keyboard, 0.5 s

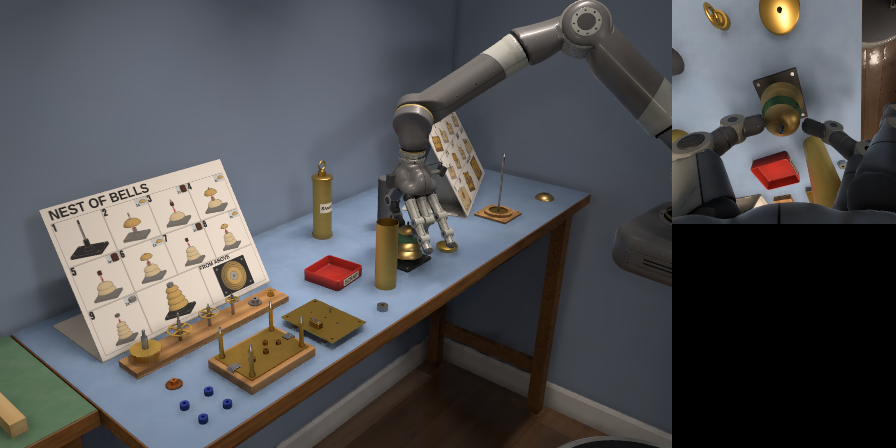R 175 618 1417, 0 100 0, 47 0 -88, 46, tips 0 -36 160, 30 125 157, 0 33 161, -30 121 160. Camera 701, 0 39 92, 100 0 0

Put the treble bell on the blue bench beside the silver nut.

> x8 thumb 0 -8 2 index 0 -7 6 middle 0 0 -2 ring 0 -7 6
